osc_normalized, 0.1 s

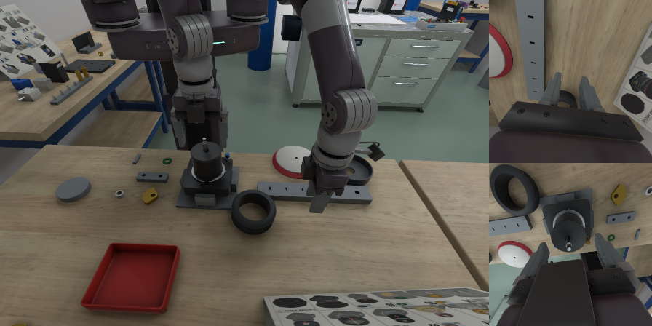R 408 -30 167, 0 0 -100, -31 -95 1, 91. L 600 181 96, 0 0 -100, 93 -35 0, 36. Base. Camera 851 -71 499, -69 23 -68, 30 95 2

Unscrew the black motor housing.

[-0.002, 0.002, -0.012, 0.003, -0.004, -0.010, -0.98, 0.000, 0.000, 0.000, 0.000, 0.000, 0.000, 0.23, 0.000, 0.000, 0.000]
